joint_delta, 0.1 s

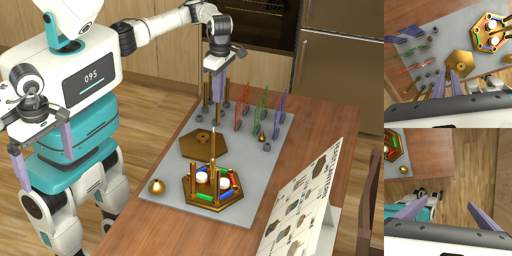R joints 118 71 -76 128 125 -115 66, 274 -291 1167, 0 0 -100, 0 -100 0, 128. L joints 97 75 -79 118 -79 105 48, 365 345 1066, -1 0 -100, 4 -100 0, 15. Torso joints 405. Base. Camera 1096 -835 1997, -46 65 -61, 82 57 -1

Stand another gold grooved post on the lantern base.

R507495504491508492502500 L532419462442497486482485 T494 B500500500
